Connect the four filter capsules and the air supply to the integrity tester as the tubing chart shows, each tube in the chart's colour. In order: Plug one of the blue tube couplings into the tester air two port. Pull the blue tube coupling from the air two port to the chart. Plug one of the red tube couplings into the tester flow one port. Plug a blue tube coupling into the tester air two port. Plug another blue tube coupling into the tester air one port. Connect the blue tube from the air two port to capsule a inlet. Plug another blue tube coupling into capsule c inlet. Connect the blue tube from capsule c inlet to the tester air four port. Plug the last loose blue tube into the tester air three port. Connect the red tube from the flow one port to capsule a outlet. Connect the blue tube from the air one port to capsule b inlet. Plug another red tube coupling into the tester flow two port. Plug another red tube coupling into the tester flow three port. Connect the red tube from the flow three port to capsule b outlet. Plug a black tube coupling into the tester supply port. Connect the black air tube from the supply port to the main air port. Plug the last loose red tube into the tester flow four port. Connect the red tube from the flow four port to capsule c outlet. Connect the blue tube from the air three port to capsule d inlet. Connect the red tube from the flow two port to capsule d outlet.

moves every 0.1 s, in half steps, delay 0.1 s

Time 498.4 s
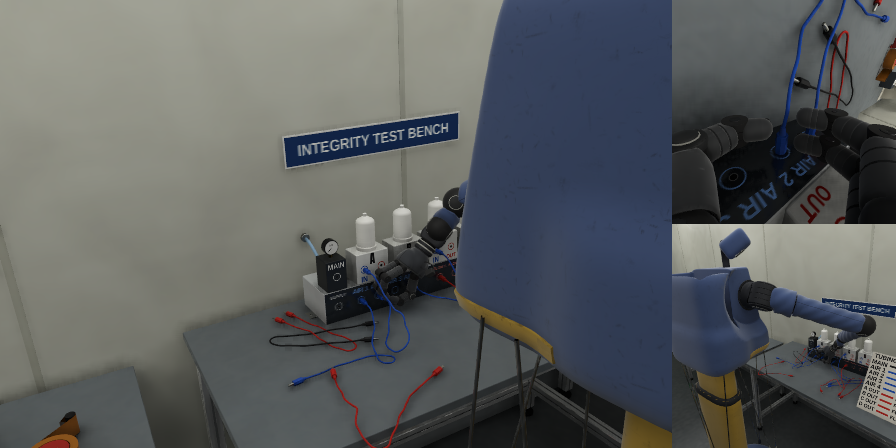C519 R523681617436573476438433459023t500476659i515522660m485522660e667561607

R568444435535492444500e479418530
R575446445542488436500
R588452450545476440500
R602466450541460448500
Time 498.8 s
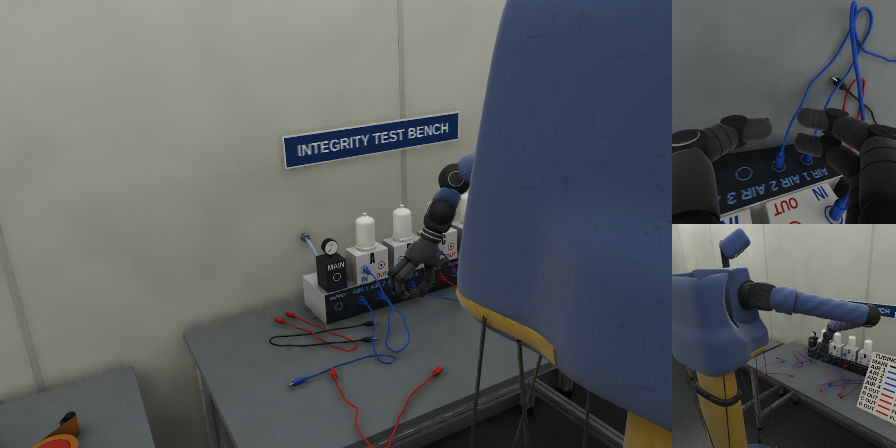C519 R538672604465594493424468444024t500476659i515522660m485523660e665546611

R616486451529442467500
R624500452515428485500e567474486
R626512454505422493500
R615512459502420498500
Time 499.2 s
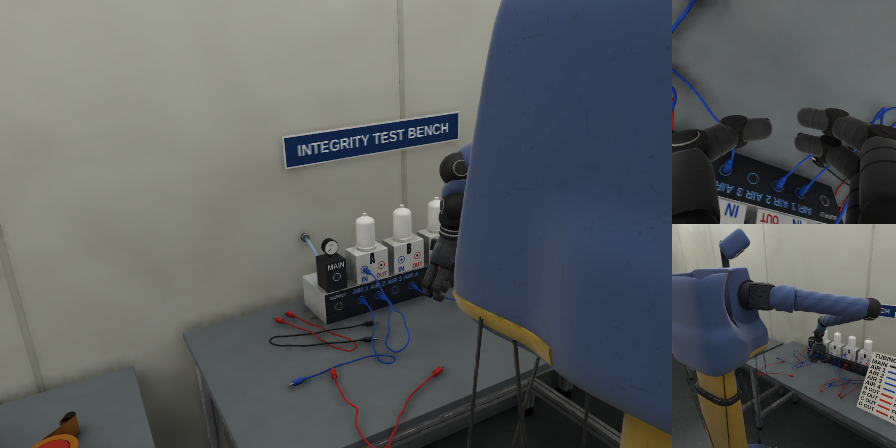C519 R562668595487599507447499415024t500476659i515522660m485523660e669538612

R599512462500418498500
R583510466500418498500e581486468
R568508472500416498500e560482476
R554506477500416500500e542482482
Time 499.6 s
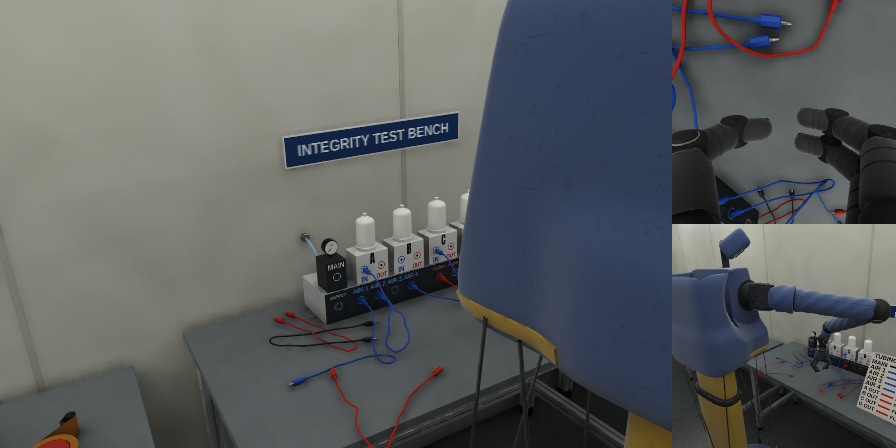C519 R583671587486599500504500400024t500476659i515522660m485523660e688535605

R543504482498416500500
R533502485498418500500
R527502487500418500500
R527502487502416500500
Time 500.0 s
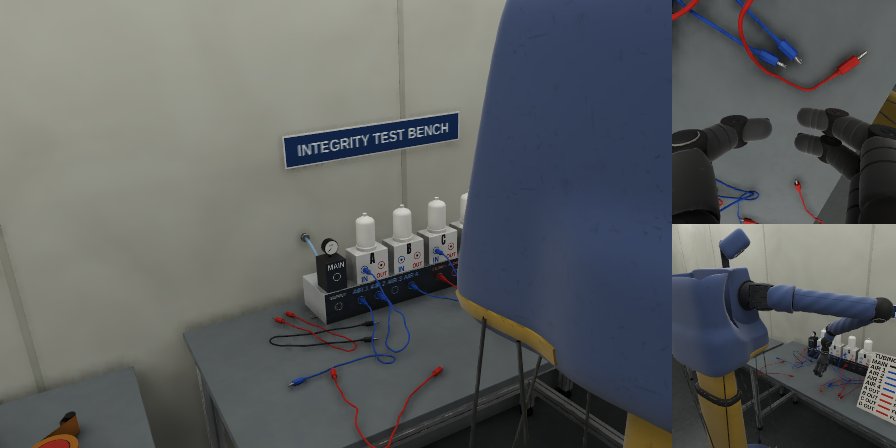C519 R593673583488599491560500420024t500476659i515522660m485523660e694532603

R525500488500416500500e487488507
R525500488500416498500
R523500486500418498500
R525502484500416500500
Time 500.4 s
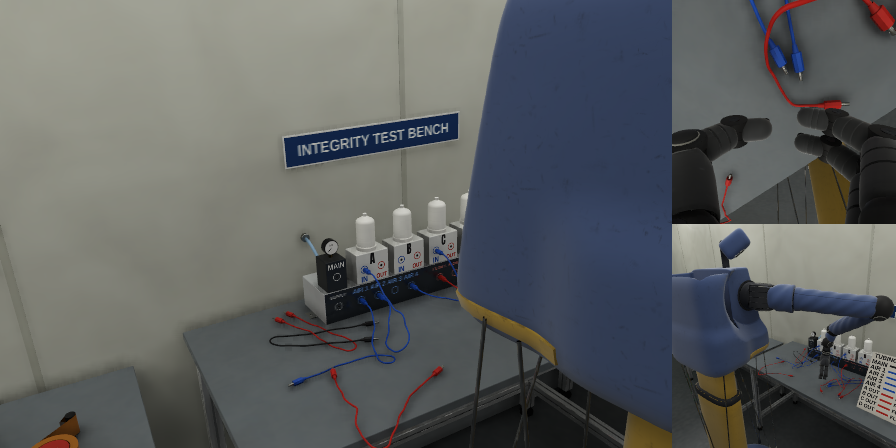C519 R599673581495599487595500469024t500476659i515522660m485523660e693530604

R527502485500418500500
R527502485500416500500e479492510
R525502486502416500500
R523502486502416500500
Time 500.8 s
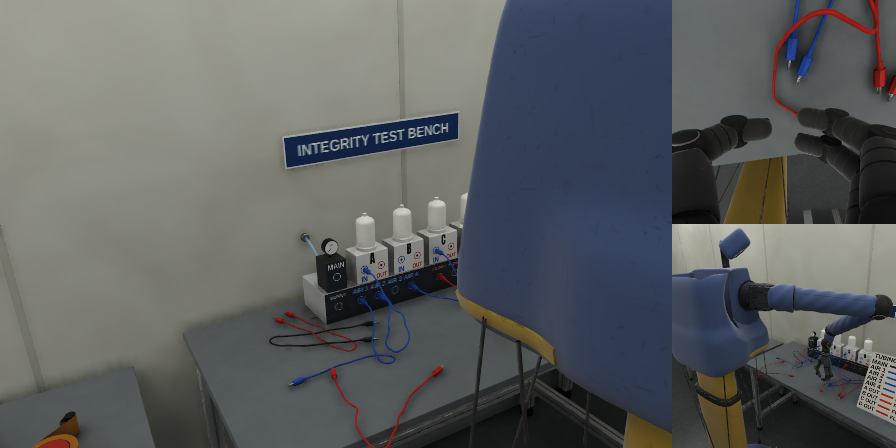C519 R604674578504599486596501529024t500476659i515522660m485523660e689530606

R525502484500418498500
R527500483500418498500
R525500484500422500500e507516493
R523502486500430500500e513520491
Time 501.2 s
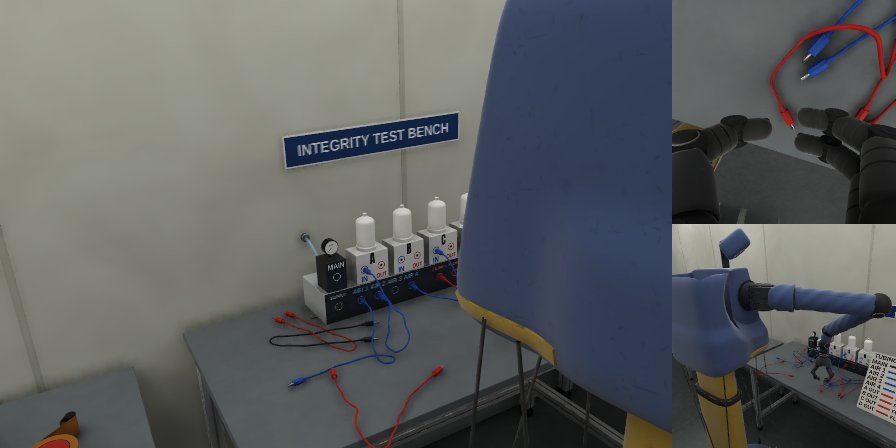C519 R610675576511599491562500579024t500476659i515522660m485523660e686529607

R517502488500446500500e508510495
R511500493502462500500
R504496496502480500500
hold
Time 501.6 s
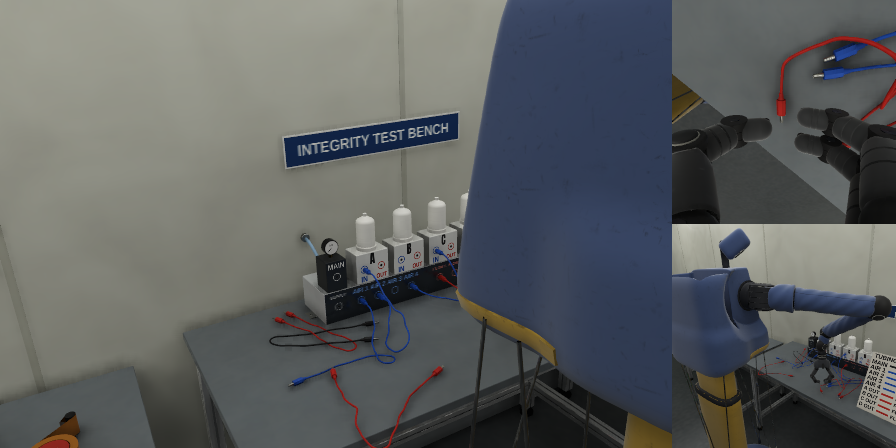C519 R614676574513599496525500597024t500476659i515522660m485523660e687532606

hold
hold
R499520494500502500500
R497542492500506500500
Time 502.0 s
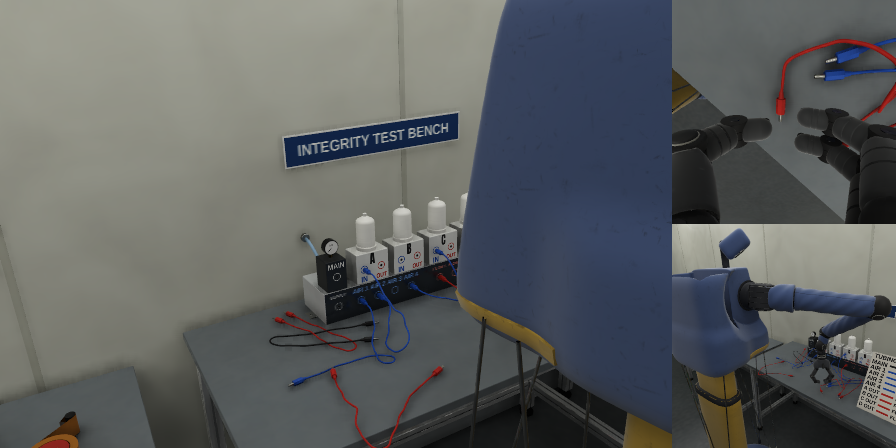C519 R614676574513599497522500598024t500476659i515522660m485523660e687532607

R495558490500506500500
R493560493500506500500
R497552494
R500536496e492518499
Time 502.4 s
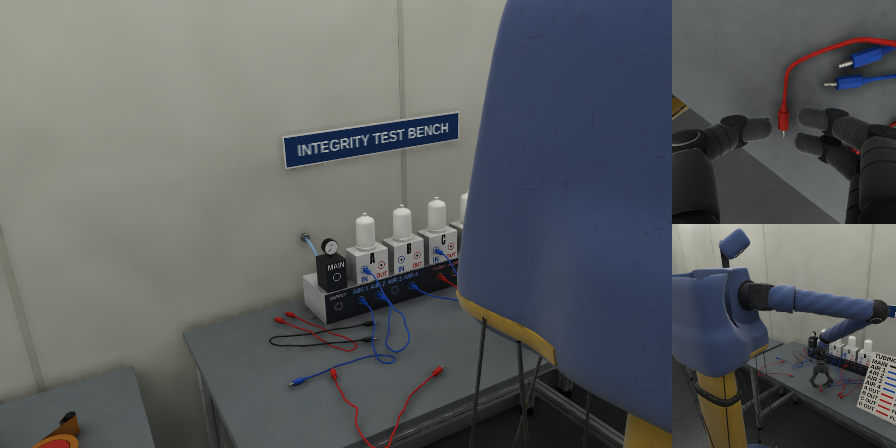C519 R613687573514599496526500597024t500476659i515522660m485523660e683538607

R500522496e498510498
R500514496e500506498
hold
hold
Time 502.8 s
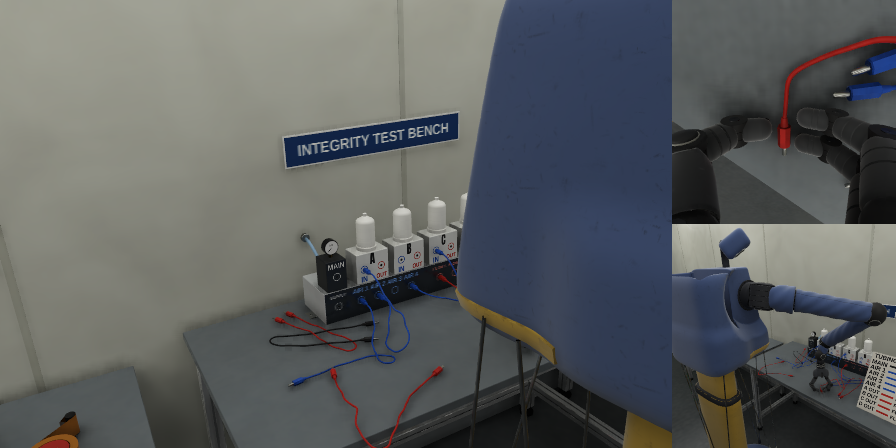C519 R613693573514599496526500596024t500476659i515522659m485523660e680541608

hold
R504498496i500501502
R506498495i500502502
hold
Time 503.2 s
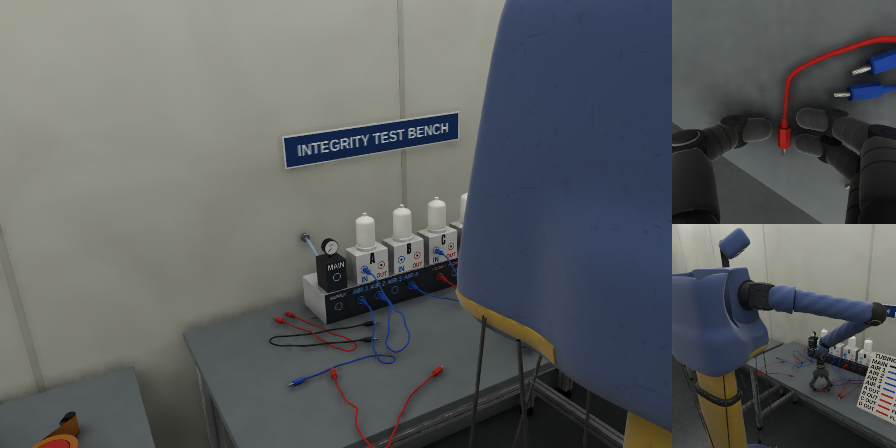C519 R613693573513599496526500596024t500476659i515521659m485523660e681541607

R502500496i500502503
Ri500503503
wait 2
R500500496497500490500i500503503
R500498496494502482500
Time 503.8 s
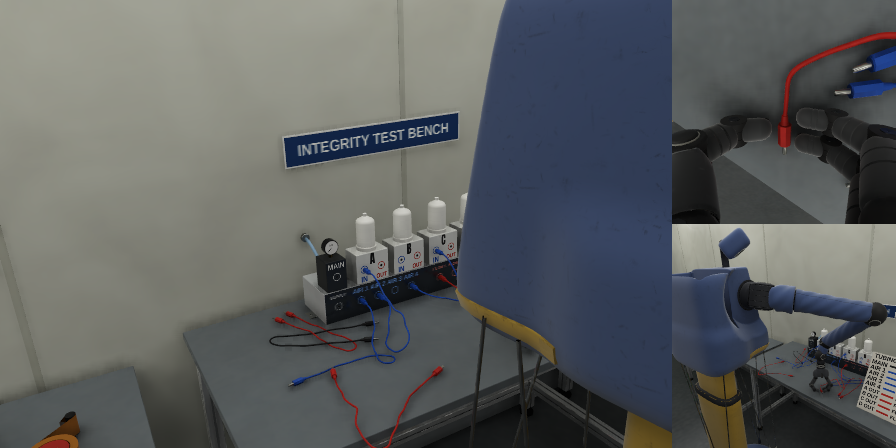C519 R613693573513599496526500596024t500476659i515522659m485523660e681541607

R496498498494500478500i500504503
R496500498494500478500
R498500498496500484500i500504504
R500502498i500504504
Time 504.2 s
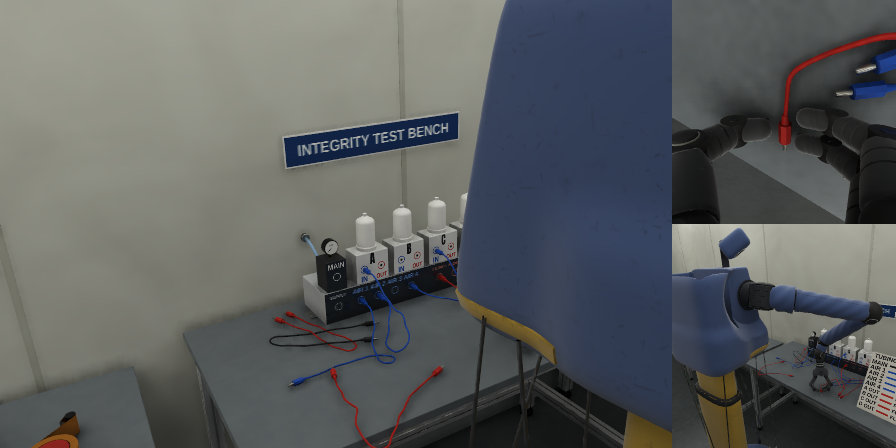C519 R614693572525597493527500596024t500476659i515522659m485523660e669543611

Ri500505504
hold
Ri500506505
R502500496501500506500
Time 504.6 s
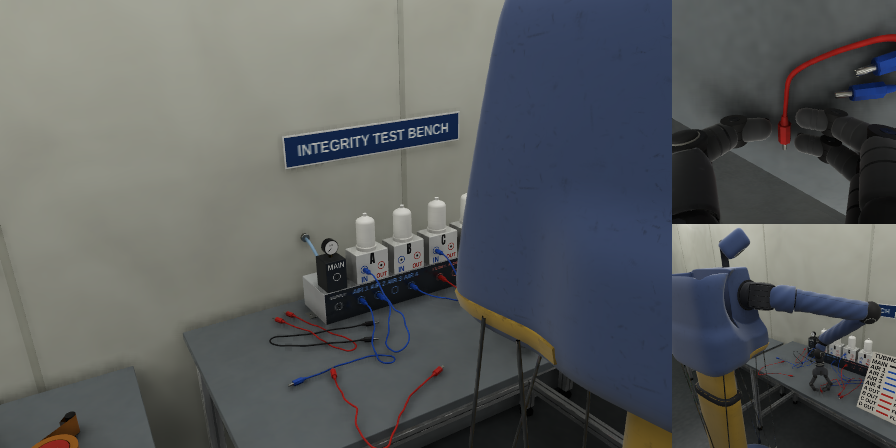C519 R613693573528596493527499596024t500476659i515521659m485523660e666543612

R504498496503500516500i500507505
R508500495506500520500
R508502497506500520500i500506504
R504504498503500514500
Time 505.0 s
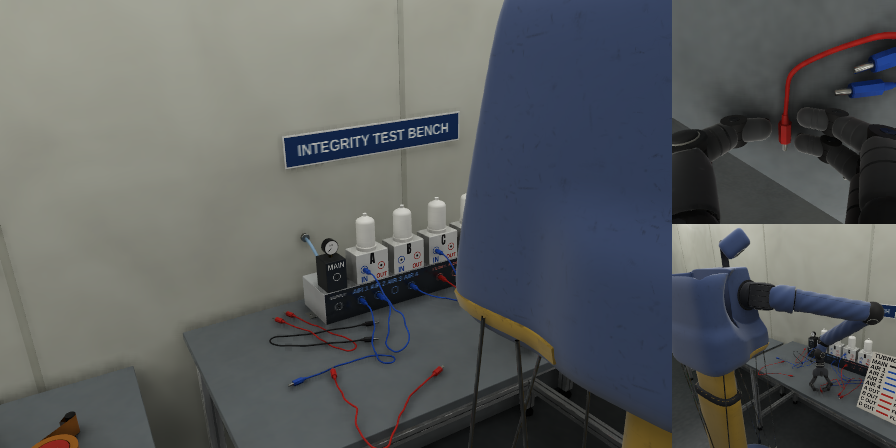C519 R614692572519598495527499596025t500476659i515523661m485523660e676542609

R502506498
hold
hold
hold
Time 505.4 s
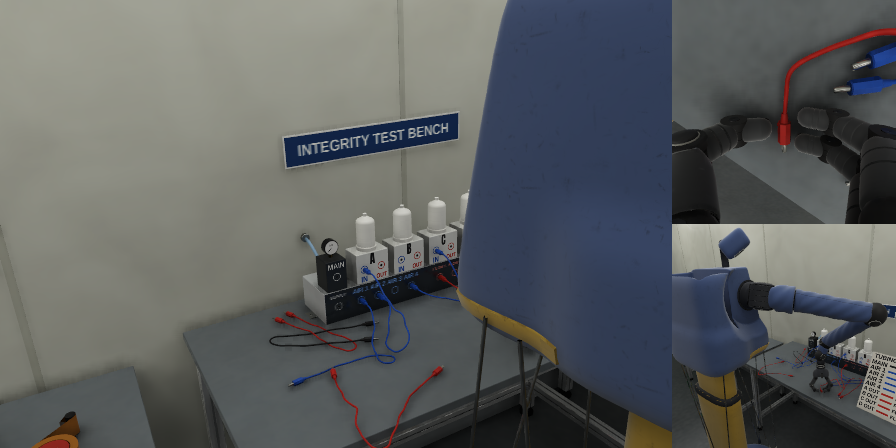C519 R614693573513599497527499596025t500476659i515523660m485523660e682541607

Rt500505500i500496501m500495500
Ri500495500
Rt500505500i500495500m500495500
Rt500503500i500495500m500495500
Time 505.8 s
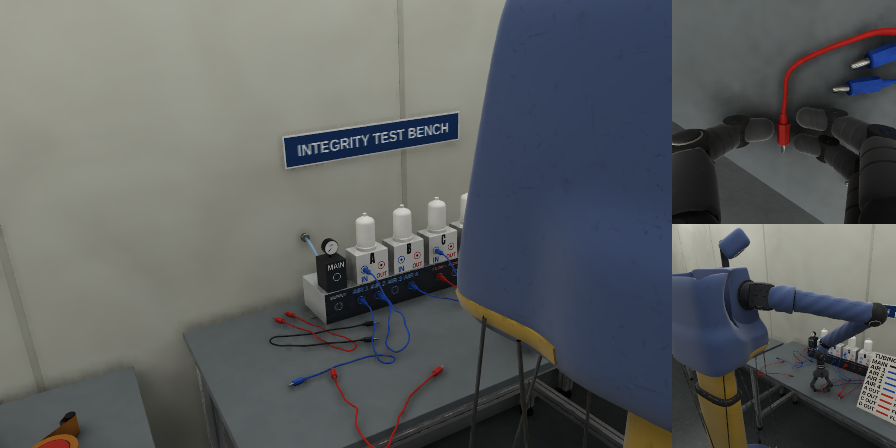C519 R614693573513599497527499596018t500479659i515521660m485519660e682541607

Rt500503500i500496501m500495500
Rt500503500i500496501m500495500
Rt500498500i500497502m500500499
Ri500497502m500501500
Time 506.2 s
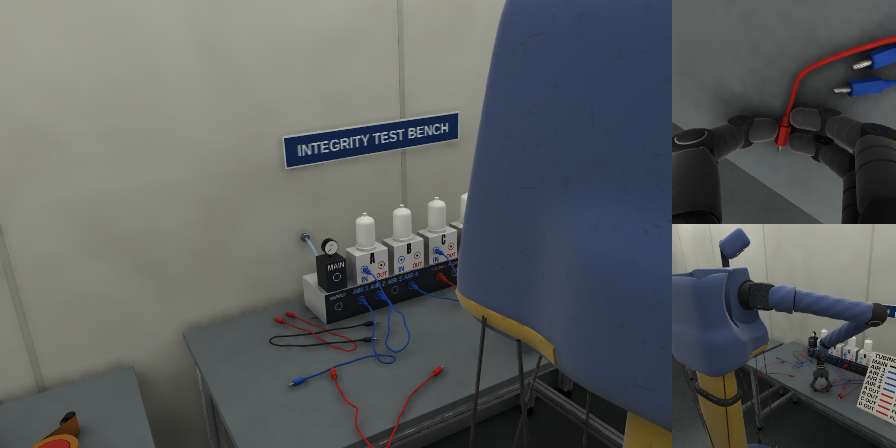C519 R614693573513599497527500596010t500483659i515515659m485515660e682542607

Rt500503498i500499500m500496498
Rt500512494i500494497m500490496
Rt500518490i500490494m500485493
Rt500519488i500487493m500484491
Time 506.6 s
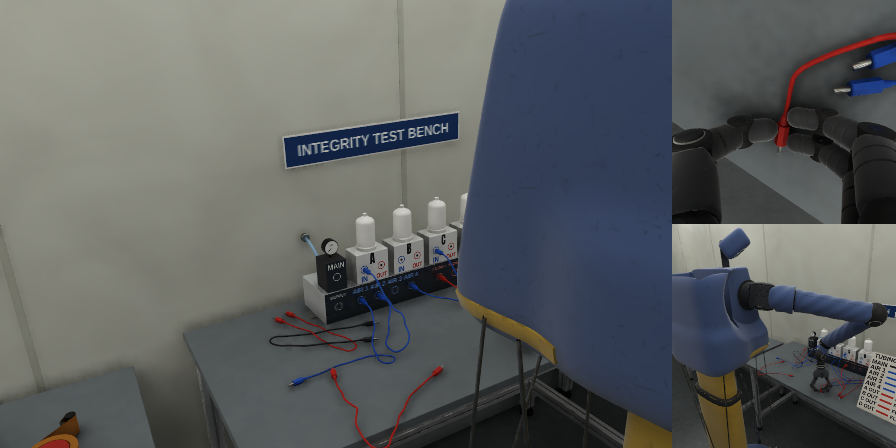C519 R614693573513599497527500596008t500483658i515512658m485513660e682542607

Rt500517489
Rt500517489m500484491
Rm500483491
hold
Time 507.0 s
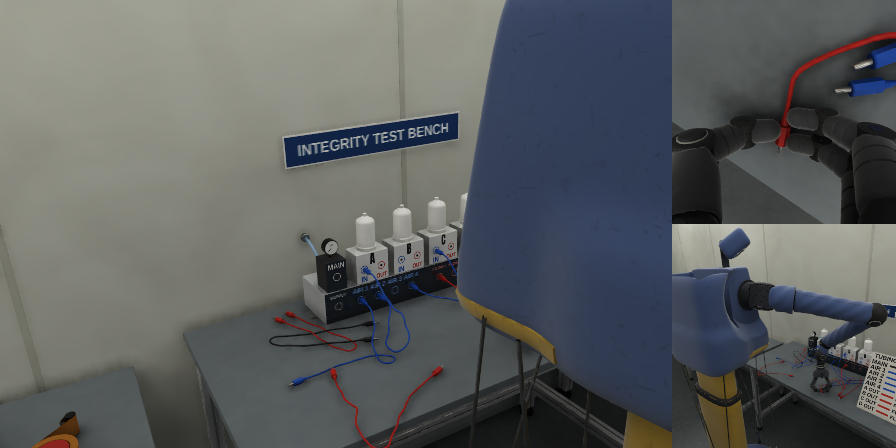C519 R614693573513599497527500596005t500485657i515512658m485513660e682542607

hold
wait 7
R496470498
R490436501
R478398506e513446505
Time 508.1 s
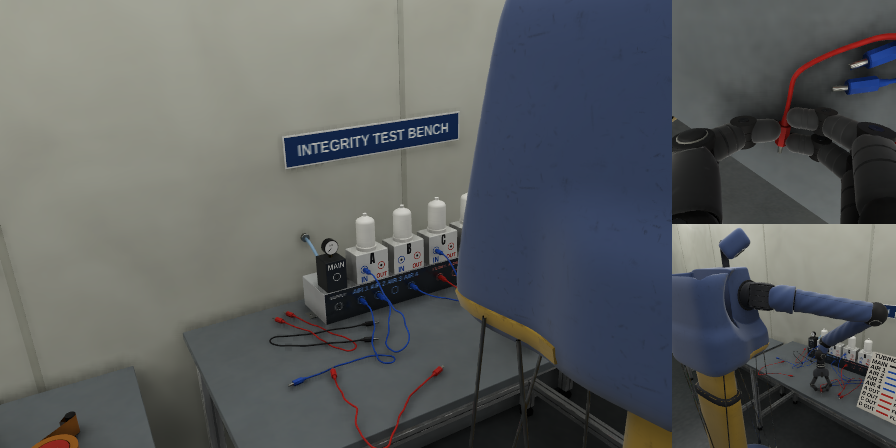C519 R614690573513599496527500596005t500485658i515512658m485513660e682541607

R467374511500504500500e505432508
R455364514500528498500
R453372512498556498500
R455390508498578498500
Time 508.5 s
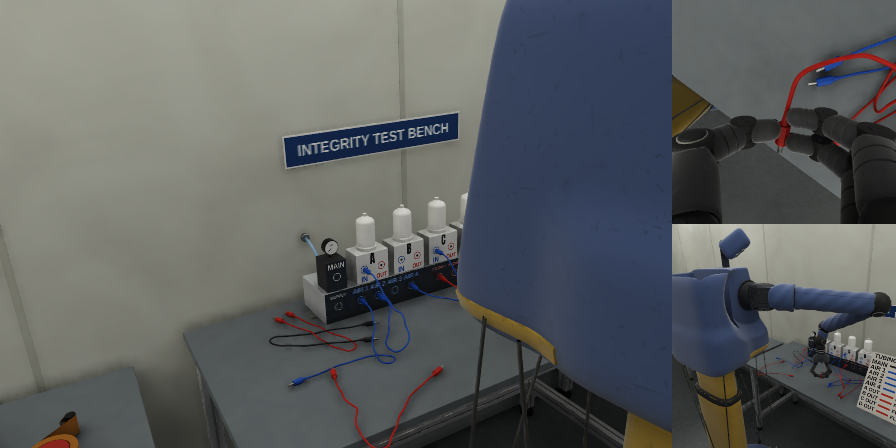C519 R606665575512599495539500592005t500485658i515512658m485513660e684528608

R460406504498592498500e516460495
R462414500498596498500
R460416498498596500500
R459418494496596504500
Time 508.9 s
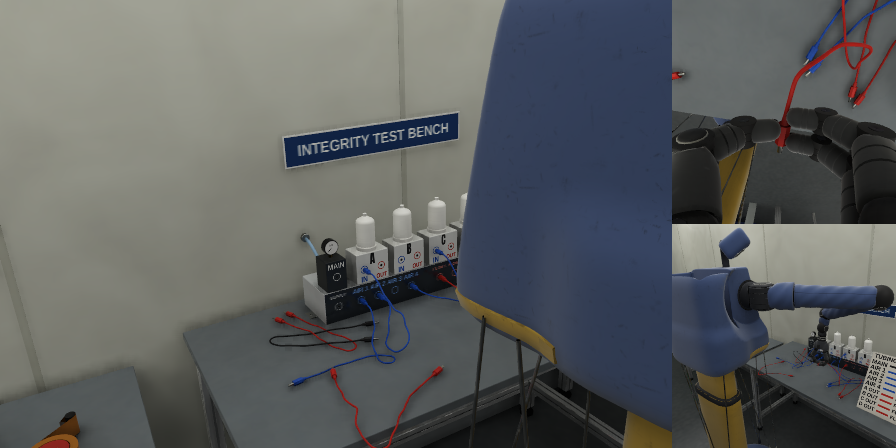C519 R598646576506599488587501550005t500485658i515512658m485513660e688520607

R459422490495596511500e563478470
R456428484496596516500e567484466
R452436476498594516500
R449458467495590513500
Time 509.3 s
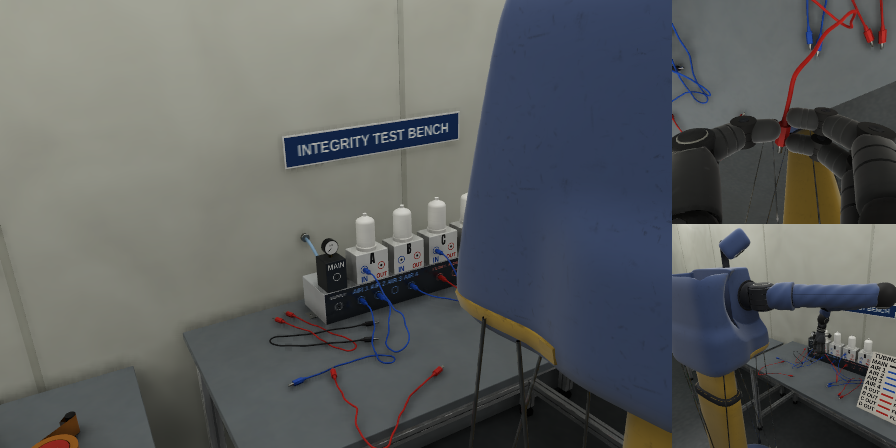C519 R589631574489599488598509483005t500485658i515512658m485513660e698515602

R444480459491586509500
R446504457488582501500e468508519
R454526456489578495500e441510532
R462542457489580491500
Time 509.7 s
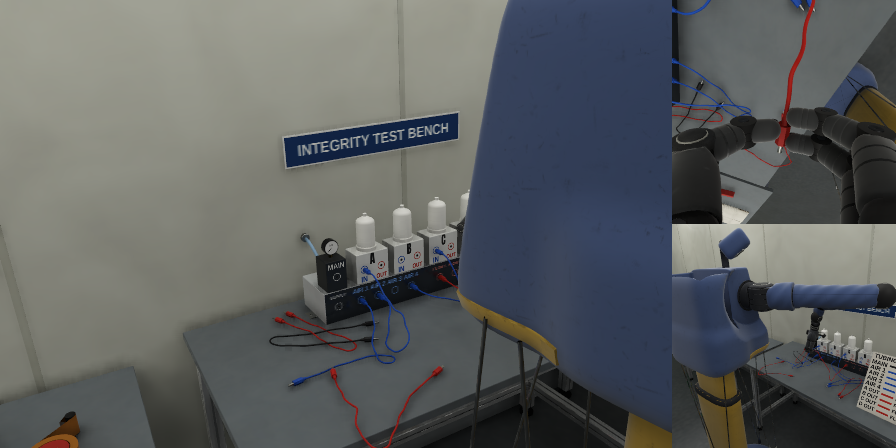C519 R578629567479597492570509429005t500485658i515512658m485513660e695516604

R476556462491584489500
R487568471495586488500
R496590478495590490500e439556516
R499608486497588492500e449564513
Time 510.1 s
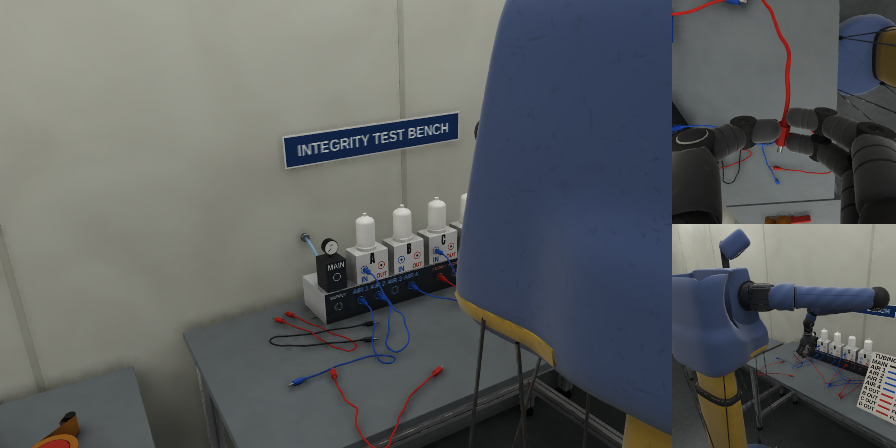C519 R573642561484599499517501401005t500485658i515512658m485513660e678523611

R496630500498570496500e464578499
R487638513500546500500e479584492
R476632526502524500500e481580492
R467614529502508502500e475564492
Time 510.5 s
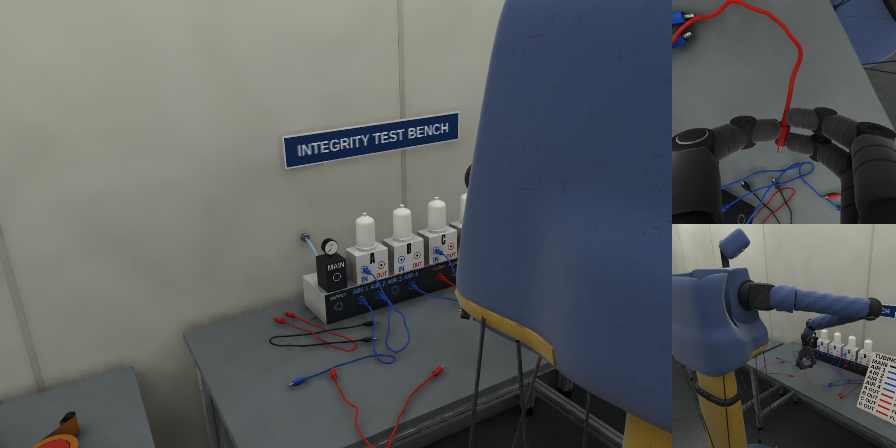C519 R572669562487599503472500404005t500485658i515512658m485513660e667538612

R466588525
R476566518
R487548509
R496536502
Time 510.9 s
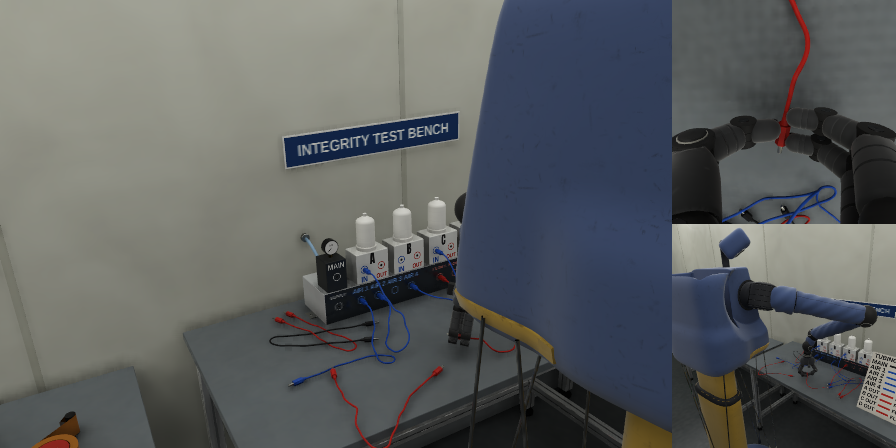C519 R566688567487599504470500404005t500485658i515512658m485513660e660550611

R500526500
R500516498t500515491i500489495m500486493
Rt500513493i500491496m500488494
hold
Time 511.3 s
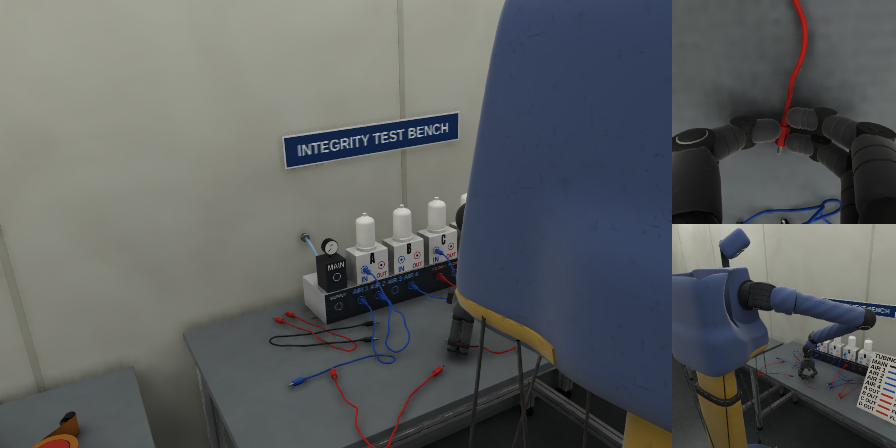C519 R566693568487599504471500404005t500485658i515512659m485513660e660554610

Rm500487494
hold
hold
Rt500512493i500492496m500489494
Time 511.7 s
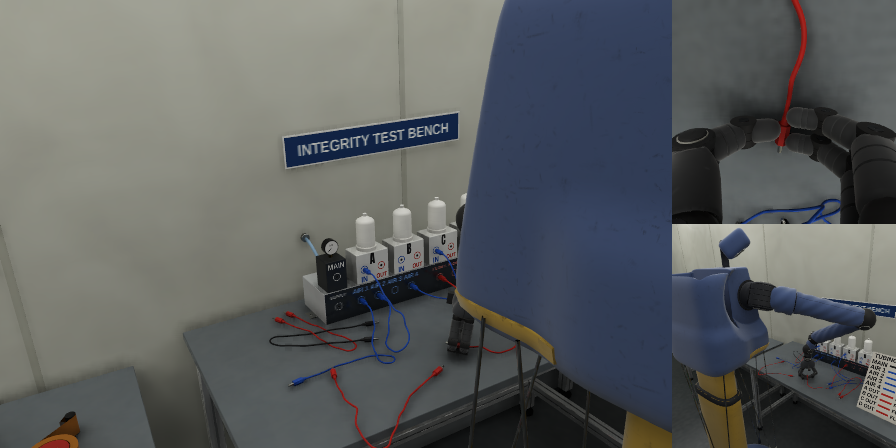C519 R566693568487599504471500404005t500485658i515512659m485513661e660554610

Rt500505496i500499498m500496496
Rt500495499i500507500m500506499
Rt500491501i500510501m500509500
Rt500490501i500510501m500510500
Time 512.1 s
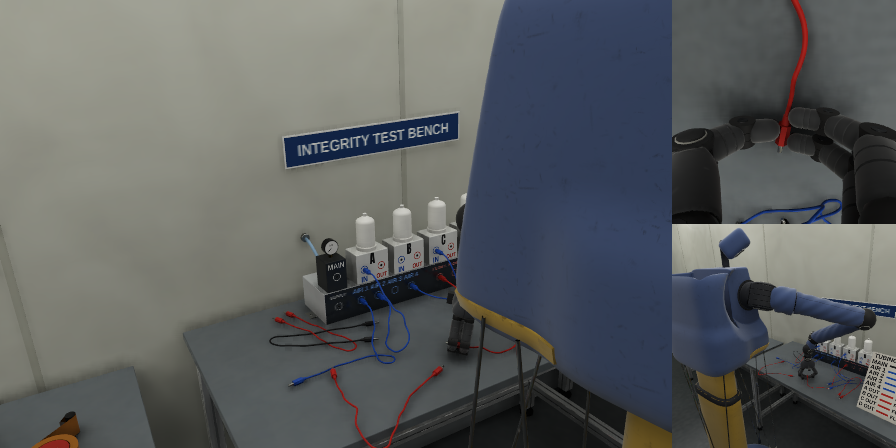C519 R566693568487599504471500404010t500483657i515515659m485515660e660554610

Rt500494501i500506501m500506500
Rt500498500m500502500
hold
Rt500501500
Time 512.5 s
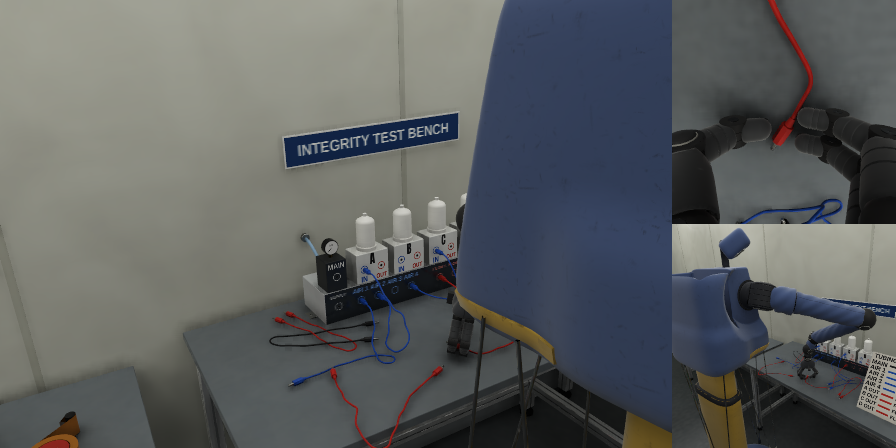C519 R566693568487599504471500404025t500475658i515523660m485523660e660554610

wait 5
Rt500505500i500495500m500495500
hold
Ri500495500m500495500
Rt500503500i500495500m500495500
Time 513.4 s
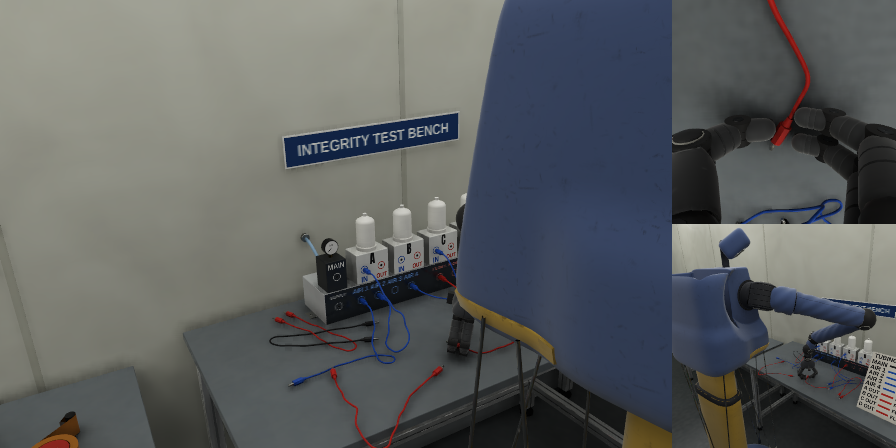C519 R566693568487599504471500404016t500480658i515519660m485519660e660554610

Rt500503500i500495500m500495500
Rt500503500i500495500m500495500
Rt500504500i500495500m500495500
Rt500504500i500495500m500495500
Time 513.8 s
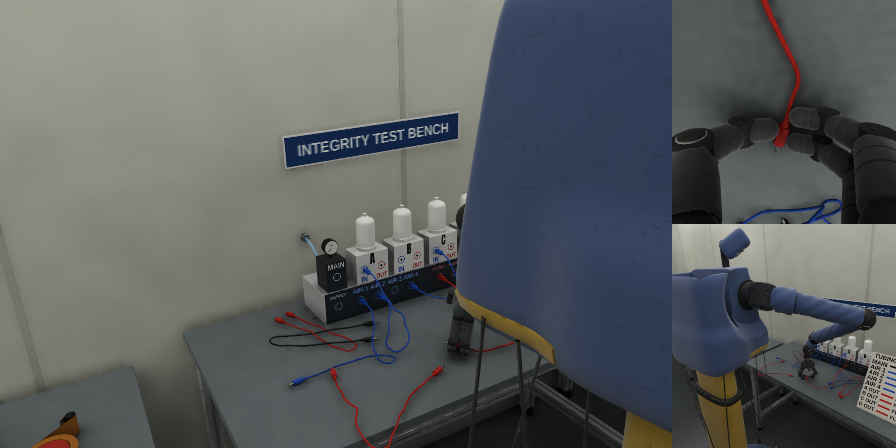C519 R566693568487599504471500404008t500483659i515514660m485513660e660554610

Rt500499500i500494500m500499500
Rt500501499i500499499m500499499
Rt500508495i500494496m500493496
Rt500507497i500496497m500495498
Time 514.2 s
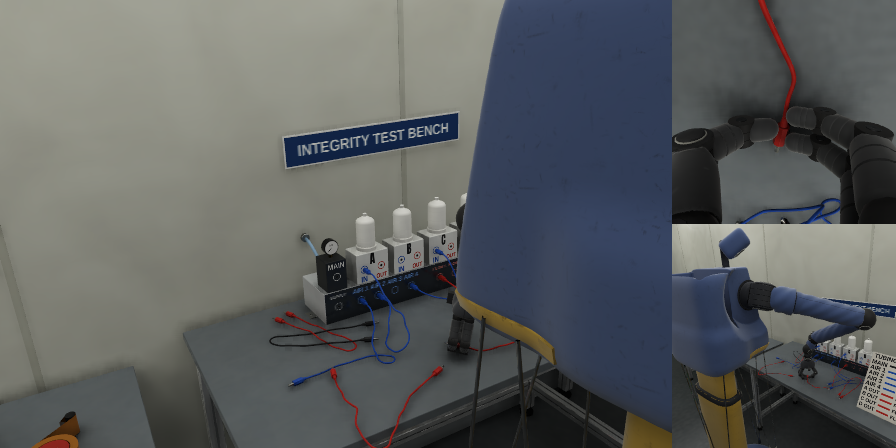C519 R566693568487599504471500404007t500483659i515512661m485512660e660554610

hold
Rt500506497
Ri500495498m500494497
Rt500507496i500495497
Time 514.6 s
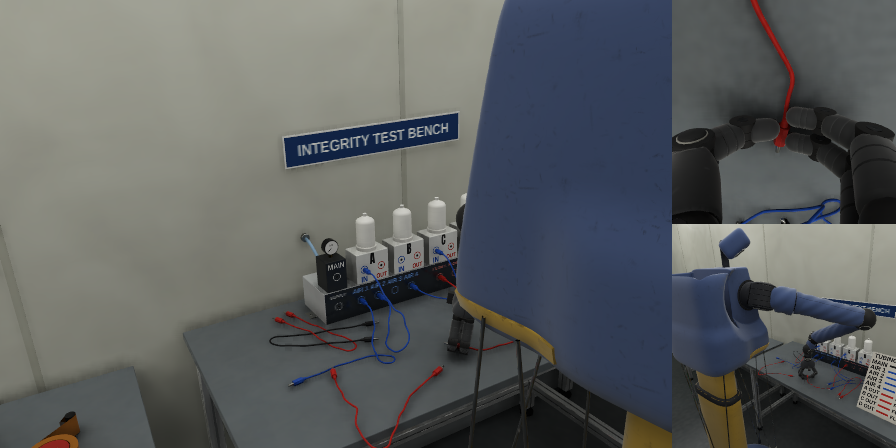C519 R566693568486599504471500404006t500484659i515511660m485512661e660554610

hold
Rt500508496i500494497m500493496
hold
Rt500509495m500492496
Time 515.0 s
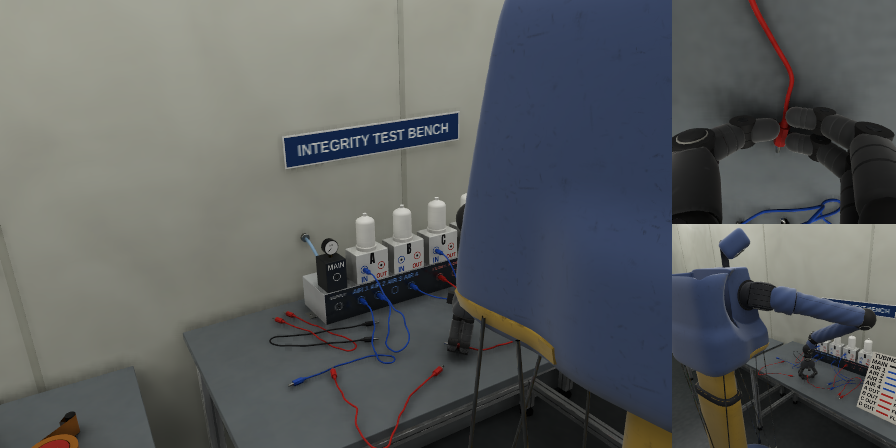C519 R566693568486599504471500404005t500484659i515511660m485512661e660554610

hold
Rt500510494i500493496m500491495
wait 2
Rt500511494i500492496m500490495
hold
